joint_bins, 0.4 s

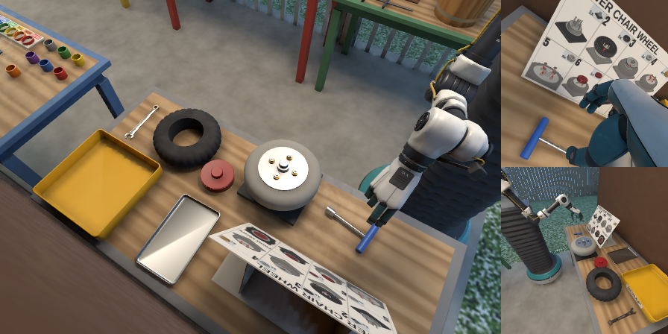R joints 20 11 99 1 -83 16, 530 -322 193, 0 0 -100, 96 -28 0, 59, tips 15 10 124, 23 83 125, 6 83 125, -10 40 66, -21 39 60. Torso joints 462. Base. Camera 926 -480 887, -46 -22 -86, -42 91 -1

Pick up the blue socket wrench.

118 127 112 127 154 130 154 128 128 128 128 128 128 128 128 128 128 128 128 128 128 128 128 128 128 128
